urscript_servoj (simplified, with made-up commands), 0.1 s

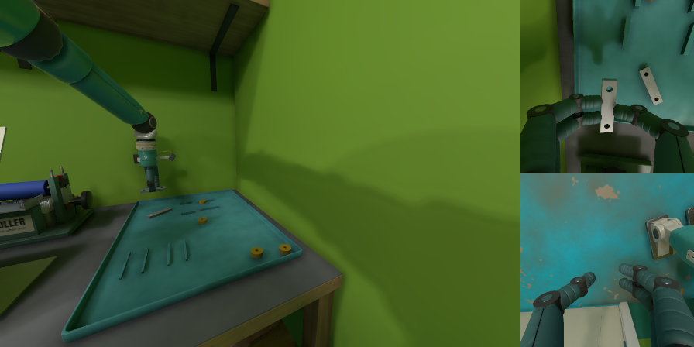R joints -1 34 -76 53 -31 -19 37, -82 -337 347, 0 0 -100, 34 94 0, 33, tips 0 -26 146, 12 24 147, -12 24 147. L joints 81 105 -109 59 -51 59 -145, 312 762 867, 3 6 -100, -25 -96 -7, 13, tips 0 16 128, 12 -14 130, -12 -14 130. Torso joints 448. Base. Head 46 11. Camera 170 67 1045, 68 70 -19, 72 -70 0
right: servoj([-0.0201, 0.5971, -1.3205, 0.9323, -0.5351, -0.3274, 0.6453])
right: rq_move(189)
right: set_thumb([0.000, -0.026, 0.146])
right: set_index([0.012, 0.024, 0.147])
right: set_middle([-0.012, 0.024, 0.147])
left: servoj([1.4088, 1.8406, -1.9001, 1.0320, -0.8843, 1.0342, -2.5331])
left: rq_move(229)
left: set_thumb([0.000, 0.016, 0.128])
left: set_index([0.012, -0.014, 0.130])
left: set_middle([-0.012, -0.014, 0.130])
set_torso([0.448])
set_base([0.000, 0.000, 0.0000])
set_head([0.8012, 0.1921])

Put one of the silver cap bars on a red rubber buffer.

right: servoj([-0.0205, 0.5962, -1.3202, 0.9307, -0.5357, -0.3264, 0.6457])
right: rq_move(188)
left: servoj([1.4418, 1.9496, -1.8579, 1.0799, -0.9183, 1.1075, -2.3581])
left: rq_move(255)
left: set_thumb([0.000, 0.009, 0.124])
left: set_index([0.012, -0.009, 0.128])
left: set_middle([-0.012, -0.009, 0.128])
set_head([0.8012, 0.1907])
